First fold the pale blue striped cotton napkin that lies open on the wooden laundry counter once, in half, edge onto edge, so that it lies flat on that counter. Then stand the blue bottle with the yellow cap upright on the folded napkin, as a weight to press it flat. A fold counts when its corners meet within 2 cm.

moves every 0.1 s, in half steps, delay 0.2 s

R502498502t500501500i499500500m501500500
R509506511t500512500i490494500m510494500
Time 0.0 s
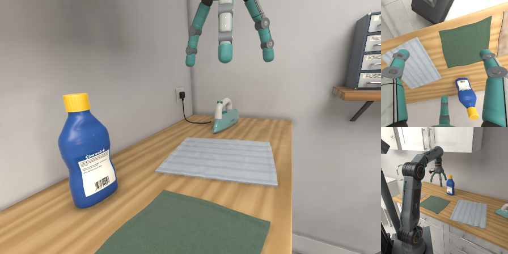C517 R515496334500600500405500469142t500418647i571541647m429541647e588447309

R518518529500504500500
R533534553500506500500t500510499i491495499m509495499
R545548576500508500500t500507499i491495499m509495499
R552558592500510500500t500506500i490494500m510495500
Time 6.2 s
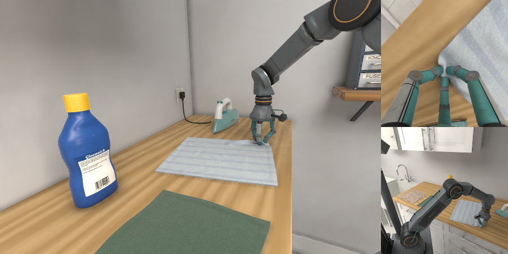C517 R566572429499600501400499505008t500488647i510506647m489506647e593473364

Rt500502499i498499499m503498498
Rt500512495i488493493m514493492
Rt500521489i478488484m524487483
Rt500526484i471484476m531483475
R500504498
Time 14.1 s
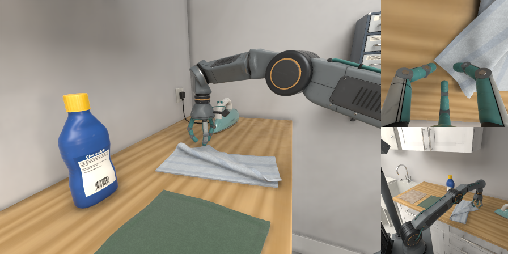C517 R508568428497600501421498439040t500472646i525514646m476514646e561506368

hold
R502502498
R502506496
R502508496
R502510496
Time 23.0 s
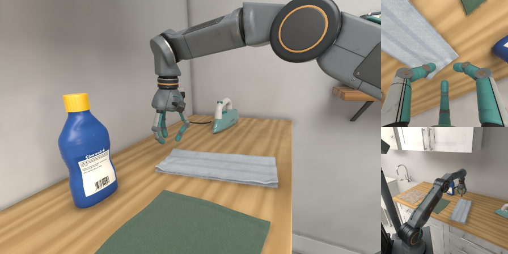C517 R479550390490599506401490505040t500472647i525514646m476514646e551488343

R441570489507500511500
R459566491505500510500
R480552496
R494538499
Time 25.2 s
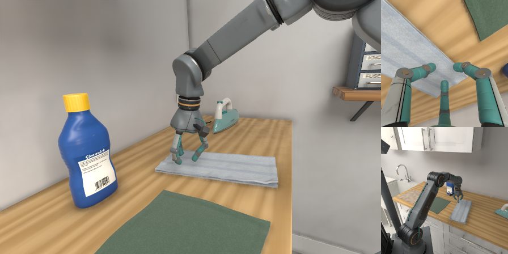C517 R495562380487599508401487504040t500472647i525514646m476514646e564469335

R628498469495500488500
R628498471493500491500
R626498471493500491500
R626498471493500491500
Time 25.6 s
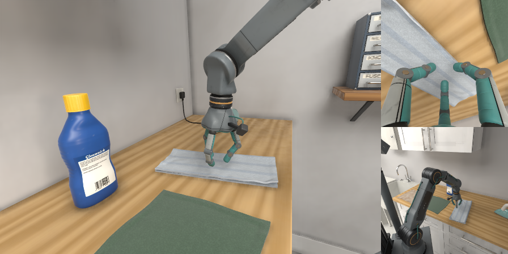C517 R518562375493600505400492505040t500472647i525514646m476514646e577458331

R626502473495500490500
R620510474495500490500
R598526478
R571542484
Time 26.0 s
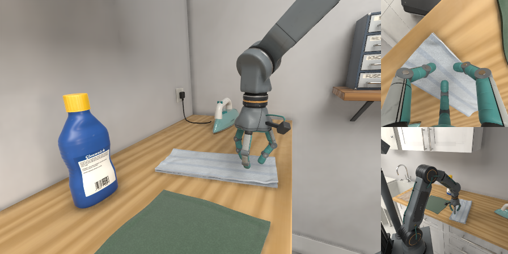C517 R541562369497600501400497505040t500472647i525514646m476514646e589451327

R540548493
R518540496
R506524499
R502510500
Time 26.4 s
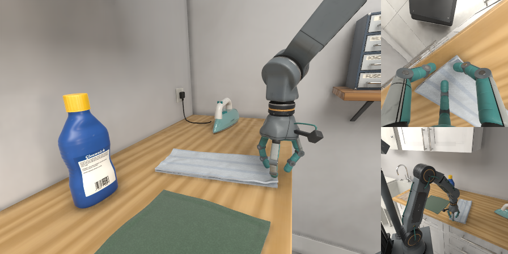C517 R555568366500600500400500505040t500472647i525514646m476514646e594450326

hold
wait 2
R500498500m500500501
R498486502i499500501
R494468503m499499501
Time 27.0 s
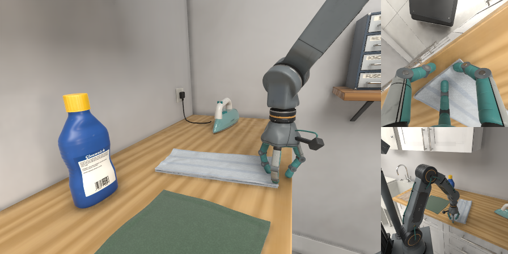C517 R555571366500600500400500505040t500472647i525514646m476514646e592450328

R488448505
R486434505
R486436505i500500499m501500499
R488446503
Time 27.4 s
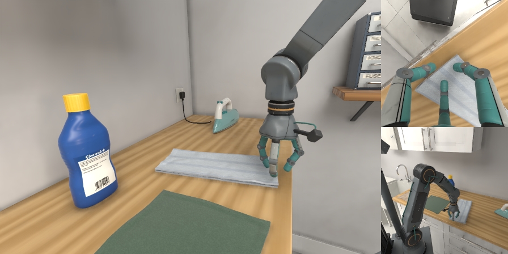C517 R554565367500600500400500505040t500472647i524514647m475514647e594449326

R492466503
hold
hold
hold
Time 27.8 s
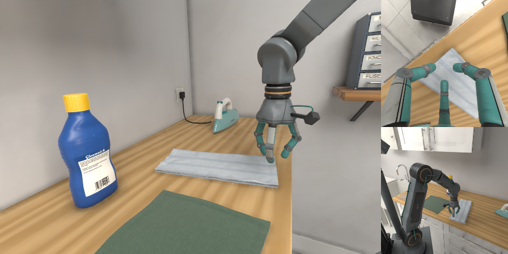C517 R552557367500600500400500505039t500472647i524514646m476513646e597447322

Ri501500500m499501500
Rt500488503i511506503m489507503
Rt500460502i535520502m465521502
Rt500436491i555531493m445531493
Rt500441482i554531483m446531483
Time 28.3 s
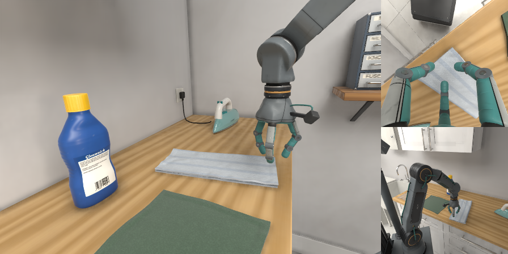C517 R552557367500600500400500505054t500464649i530518648m470518648e597447322

Rt500459479i540523479m460523479
Rt500480486
hold
Rt500495495
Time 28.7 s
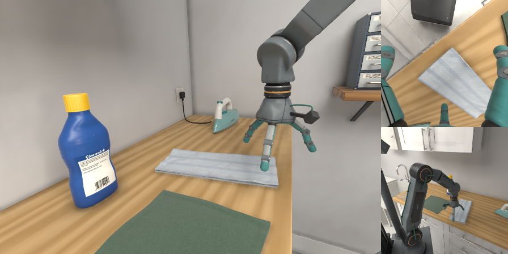C517 R552557367500600500400500505142t500399634i590552633m410552633e597447322

Rt500499498
R500498500
R490494497504502506500
R475492492509504513500
R455486486514508525500
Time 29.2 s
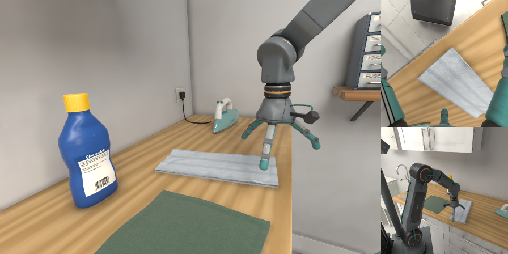C517 R552557367500600500400500505142t500391627i595555629m405555629e597447322

R440484483517512533500
R430482478517516537500
R426480478517518539500
R424480476516518541500
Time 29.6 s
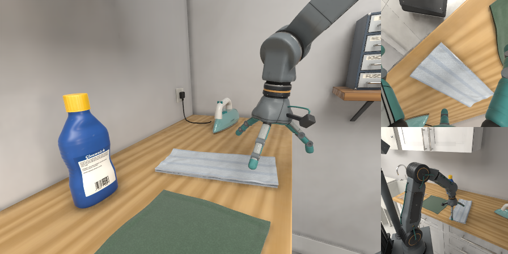C517 R544555365488599508401488509142t500391627i595555629m405555629e599446318

R424480476512518541500
R422480479510520541500
R420482479508520542500
R418482477506520544500
